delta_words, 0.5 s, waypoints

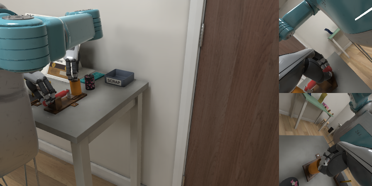R -257 385 913, -1 100 -1, -2 -1 -100, 18, tips 17 30 124, 23 61 124, 6 64 124. L -334 428 782, 34 92 -19, -80 39 45, 16, tips 15 -33 124, 23 -64 125, 6 -64 124. Base. Camera 1277, 1 45 89, 100 -1 0

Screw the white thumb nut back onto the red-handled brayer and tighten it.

R right 1 down 1 away 1 cw 48 tipright 1 close 15t500516496i499495499m500494498 L away 1 tipaway 0 close 15t501482494i499512496m500509496 B500500500
